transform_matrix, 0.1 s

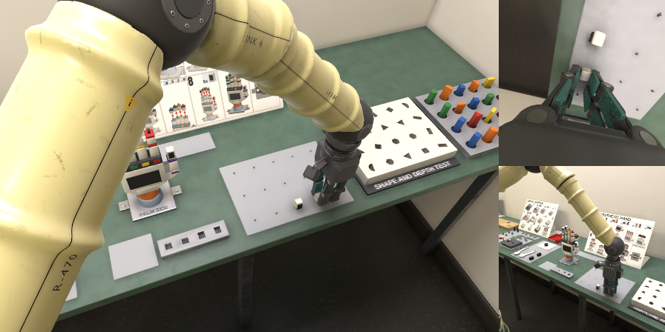R 672 -715 29, 0 0 -100, 95 30 0, 18. Base. Camera 185 -496 751, 62 -5 -78, -6 -100 2
matrix: -0.302 0.953 -0.003 0.672 0.953 0.302 0.001 -0.715 0.002 -0.003 -1.000 0.029; gripper: 0.018
base: 0.000 0.000 0.000

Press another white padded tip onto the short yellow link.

matrix: -0.303 0.953 -0.004 0.672 0.953 0.303 0.001 -0.715 0.002 -0.003 -1.000 0.029; gripper: 0.010
